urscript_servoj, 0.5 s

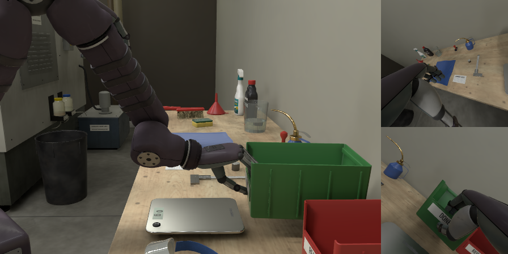R joints 22 15 4 125 28 -49 -37, 571 -488 94, 47 -36 -81, 67 -45 59, 0, tips 16 35 139, 19 51 140, 4 46 141, -13 44 136, -28 50 120. L joints -23 18 28 79 131 -77 -130, 485 -66 387, 0 0 -100, -100 0 0, 114, tips 15 24 137, 21 -109 141, 4 -109 141, -13 -110 136, -28 -111 118. Torso joints 535. Camera -44 -901 411, 70 68 -23, 69 -72 0
servoj([0.3831, 0.2556, 0.0773, 2.1900, 0.4910, -0.8566, -0.6428]) # right
rq_move(255) # right
set_thumb([0.016, 0.035, 0.139]) # right
set_index([0.019, 0.051, 0.140]) # right
set_middle([0.004, 0.046, 0.141]) # right
set_ring([-0.013, 0.044, 0.136]) # right
set_little([-0.028, 0.050, 0.120]) # right
servoj([-0.3969, 0.3081, 0.4825, 1.3704, 2.2861, -1.3365, -2.2738]) # left
rq_move(0) # left
set_thumb([0.015, 0.024, 0.137]) # left
set_index([0.021, -0.109, 0.141]) # left
set_middle([0.004, -0.109, 0.141]) # left
set_ring([-0.013, -0.110, 0.136]) # left
set_little([-0.028, -0.111, 0.118]) # left
set_torso([0.535])

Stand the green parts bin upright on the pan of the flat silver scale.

servoj([0.1841, 0.2627, 0.1883, 2.3836, 0.8550, -1.2290, -0.7101]) # right
set_thumb([0.016, 0.063, 0.127]) # right
set_index([0.019, 0.034, 0.132]) # right
set_middle([0.005, 0.038, 0.136]) # right
set_ring([-0.012, 0.040, 0.134]) # right
set_little([-0.027, 0.048, 0.120]) # right
